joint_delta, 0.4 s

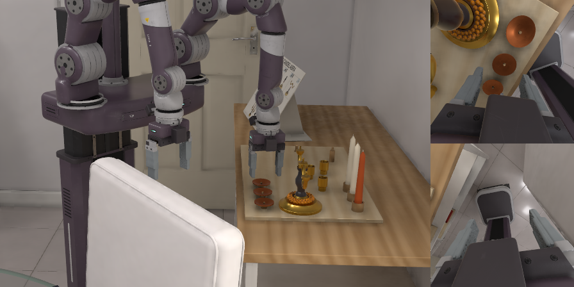R joints -14 13 32 120 0 14 14, 328 -123 196, 0 0 -100, 0 -100 0, 94. L joints 11 34 35 112 3 0 -47, 335 244 93, -1 0 -100, -55 -83 1, 68. Torso joints 809. Base. Camera 1423 -1092 751, -66 68 -32, 71 70 2

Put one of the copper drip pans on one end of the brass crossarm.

R500499500501501500500500 L496537527466428465594500 B500500500
